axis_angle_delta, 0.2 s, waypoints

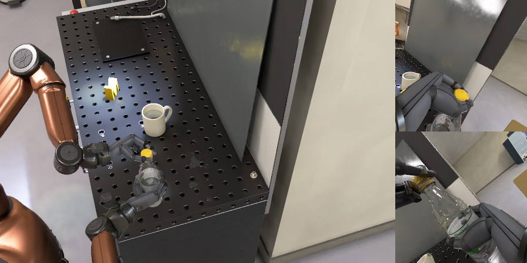R 506 57 175, 38 93 4, 93 -38 1, 41, tips 12 13 104, 18 67 105, 3 64 105, -11 67 102. L 513 39 287, 78 -55 -30, -58 -82 1, 7, tips 14 -22 103, 15 -46 104, 5 -39 51, -8 -37 46. Camera 398 -735 1260, 20 63 -75, 95 -31 0

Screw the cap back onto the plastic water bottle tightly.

right position: 0.0 0.0 0.1; rotation: -0.83 -0.55 0.08 0.2; gripper: 2.6; thumb: 0.4 3.8 -1.3; index: -0.1 -2.5 -0.6; middle: 0.0 -1.3 -0.5; ring: 0.1 -0.6 -0.1
left position: 0.0 0.0 -0.1; rotation: -0.99 0.13 0.06 0.1; gripper: 0.0; thumb: 0.2 -3.7 -2.0; index: 0.5 2.8 -1.7; middle: 0.0 0.0 0.2; ring: 0.0 0.0 0.0
